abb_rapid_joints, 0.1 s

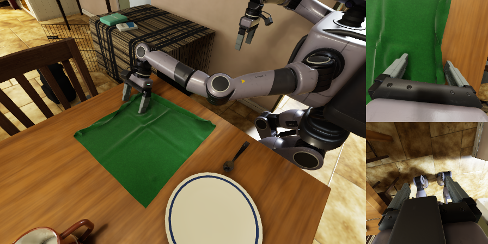R joints 103 6 -85 86 103 -97 81, 403 18 889, 0 0 -100, 0 -100 0, 94. L joints 70 49 -50 47 -142 95 81, 527 617 778, -1 44 -90, 100 4 1, 93. Torso joints 207. Camera 40 888 1278, 42 -51 -75, -73 -68 6
T_ROB_R: MoveAbsJ [103.3,5.8,-85.2,85.6,102.8,-97.0,81.2], vmax, fine, tool0;
T_ROB_R: g_MoveTo 94.0;
T_ROB_L: MoveAbsJ [70.3,49.3,-49.8,47.4,-142.3,94.7,80.8], vmax, fine, tool0;
T_ROB_L: g_MoveTo 92.8;
Set_torso [207.2];

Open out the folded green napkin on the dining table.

T_ROB_R: MoveAbsJ [103.3,5.7,-85.2,85.5,102.8,-97.0,81.2], vmax, fine, tool0;
T_ROB_L: MoveAbsJ [72.3,46.7,-50.6,42.2,-143.4,92.8,79.4], vmax, fine, tool0;
T_ROB_L: g_MoveTo 93.8;
